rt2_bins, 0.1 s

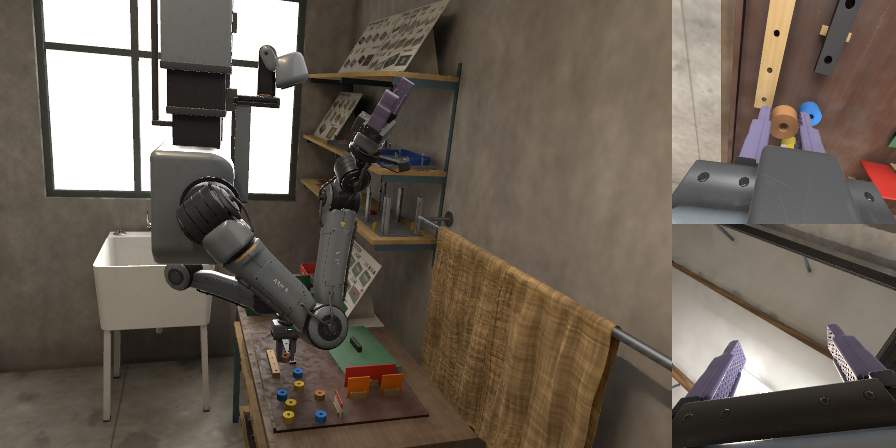R 395 -308 923, 26 -46 85, 53 80 27, 94. L 267 183 78, 0 0 -100, 99 13 0, 31. Base. Camera 84 -1279 914, 20 95 -25, 98 -19 8

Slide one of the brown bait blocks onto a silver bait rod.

0 128 128 128 128 128 128 0 132 146 130 128 128 128 198 128 128 128
